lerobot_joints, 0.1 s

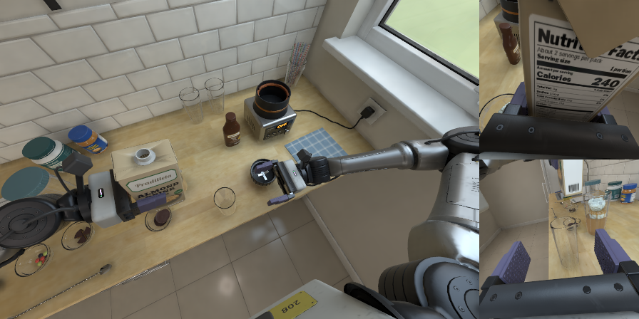R joints 75 73 -113 133 -155 -32 31, 322 -155 165, 10 99 6, 99 -10 0, 94. L joints 109 61 -112 133 -33 19 -59, 391 98 281, 6 -93 -36, -100 -7 0, 60. Torso joints 478. Camera 218 -25 617, 42 -18 -89, -40 -91 0
{"right_j1.pos": 74.8, "right_j2.pos": 73.5, "right_j3.pos": -113.4, "right_j4.pos": 133.0, "right_j5.pos": -154.9, "right_j6.pos": -31.8, "right_j7.pos": 30.9, "right_grip.pos": 100, "left_j1.pos": 108.6, "left_j2.pos": 61.1, "left_j3.pos": -112.4, "left_j4.pos": 132.6, "left_j5.pos": -33.1, "left_j6.pos": 19.2, "left_j7.pos": -58.9, "left_grip.pos": 63, "t1.pos": 477.6}

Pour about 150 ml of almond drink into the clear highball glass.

{"right_j1.pos": 74.7, "right_j2.pos": 73.5, "right_j3.pos": -113.3, "right_j4.pos": 133.0, "right_j5.pos": -154.8, "right_j6.pos": -31.9, "right_j7.pos": 30.8, "right_grip.pos": 100, "left_j1.pos": 115.4, "left_j2.pos": 59.3, "left_j3.pos": -118.8, "left_j4.pos": 134.9, "left_j5.pos": -37.8, "left_j6.pos": 20.5, "left_j7.pos": -53.6, "left_grip.pos": 52, "t1.pos": 477.7}
